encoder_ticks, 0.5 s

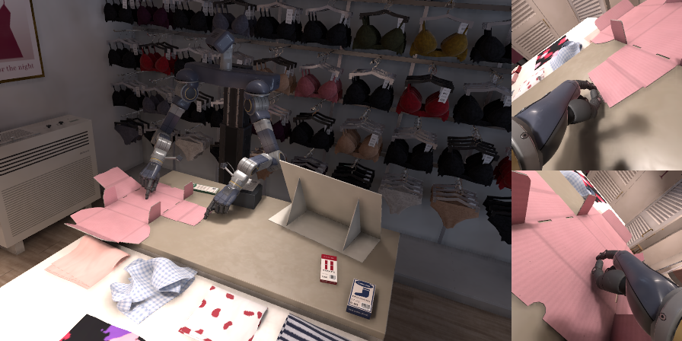R joints 33 31 -68 90 4 -60 29, 559 -78 -1, 19 -2 -98, 96 22 18, 0, tips 33 78 94, 29 111 121, 5 41 64, -9 37 59, -22 37 55. L joints 59 37 -59 81 48 -62 -8, 559 278 2, 2 -20 -98, -98 17 -6, 0, tips 32 -78 95, 26 -111 121, 5 -40 64, -10 -37 59, -22 -38 55. Torso joints 610. Base. Camera 1717 938 820, -84 -36 -41, -42 90 7
2419,2398,1270,3072,2099,1367,2378,0,33,78,94,29,111,121,5,41,64,-9,37,59,-22,37,55,2714,2465,1381,2971,2593,1338,1952,0,32,-78,95,26,-111,121,5,-40,64,-10,-37,59,-22,-38,55,610,0,0,2048

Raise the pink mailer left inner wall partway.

2407,2409,1271,3055,2114,1352,2376,0,33,78,95,29,101,124,5,40,65,-9,37,59,-22,37,55,2685,2493,1458,2852,2816,1288,1876,0,33,-79,95,34,-108,122,5,-41,65,-10,-38,59,-22,-38,55,610,0,0,2048
